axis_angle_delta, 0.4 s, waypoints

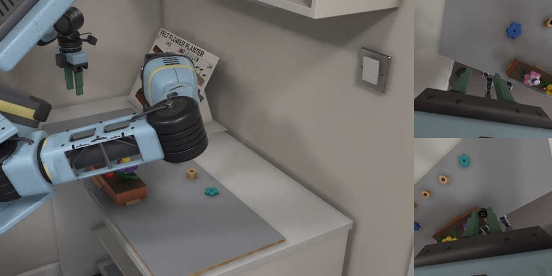R 478 -195 176, 1 0 -100, -50 -87 0, 20. L 483 270 193, 0 1 -100, 0 -100 -1, 50. Base. Camera -214 -1161 784, 59 68 -44, 76 -65 1

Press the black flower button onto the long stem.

right position: -2.4 15.5 0.4; rotation: 0.00 0.02 1.00 17.5; gripper: 0.0
left position: 0.0 0.0 0.0
base: 0.0 0.0 0.0
